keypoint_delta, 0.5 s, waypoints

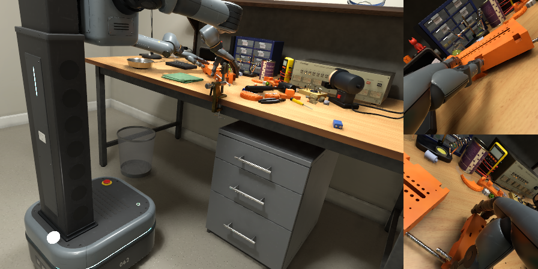R 140 254 1444, 3 100 1, 96 -3 28, 96, tips 24 -10 122, 30 113 120, 6 110 124, -18 105 121. L -20 290 1627, 24 96 13, -81 27 -53, 47, tips 72 -87 86, 34 -146 93, 6 -155 98, -22 -148 90. Camera 1044, 4 38 92, 99 -10 0

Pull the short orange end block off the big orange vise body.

R507503493505499501494500496t494530503i499481506m500486502r500499500 L499510512494499488484509491t500500500i500500500m500505504r500499498
